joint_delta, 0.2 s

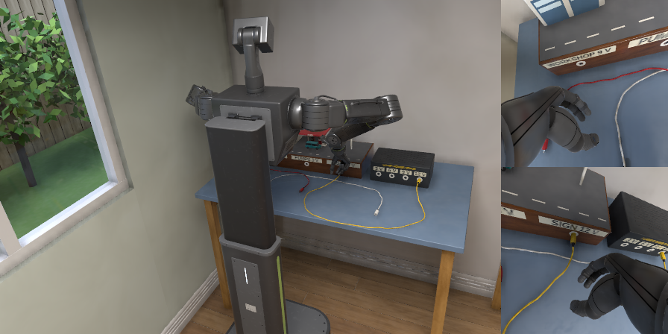R joints 80 40 -121 106 52 -57 119, 445 -149 899, -27 30 -91, 79 -48 -39, 27, tips 13 19 105, 20 59 105, 5 59 105, -8 34 55, -18 33 50. L joints 82 50 -122 97 76 -47 85, 448 230 896, -44 -37 -82, -74 -37 56, 28, tips 12 -18 105, 20 -60 105, 5 -59 105, -8 -34 55, -18 -33 50. Torso joints 860. Base. Camera -1128 -676 1806, 76 47 -46, 48 -87 -11

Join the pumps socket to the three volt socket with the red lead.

R518441480436641594173501t500500500m501500500r500500500l500500500 L488498511420644486048499t500500499i500501500r500500500l500500499 B500500500
